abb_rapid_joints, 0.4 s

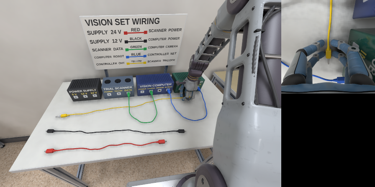R joints 19 39 107 1 33 -20, 793 -178 855, 2 0 -100, 100 -1 2, 14, tips 18 -16 146, 18 14 146, -18 18 146, -18 -17 146. Torso joints 416. Base. Head -7 43. Camera 291 180 1392, 73 -9 -68, -12 -99 0
MoveAbsJ [19.4,39.4,107.2,1.0,32.6,-19.8], vmax, fine, tool0;
g_MoveTo 14.1;
Set_thumb [18.5,-15.7,146.3];
Set_index [18.4,14.4,146.2];
Set_middle [-18.4,18.3,146.4];
Set_ring [-18.4,-16.8,146.1];
Set_torso [415.7];
Set_base [0.0,0.0,0.0];
Set_head [-7.0,43.1];

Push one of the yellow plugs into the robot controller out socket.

MoveAbsJ [19.4,39.4,107.2,1.1,32.4,-19.9], vmax, fine, tool0;
g_MoveTo 2.7;
Set_thumb [18.5,-9.2,146.3];
Set_index [18.4,8.5,146.3];
Set_middle [-18.4,18.9,146.6];
Set_ring [-18.4,-18.5,146.5];
Set_base [0.0,-0.1,0.0];
Set_head [-7.1,43.1];
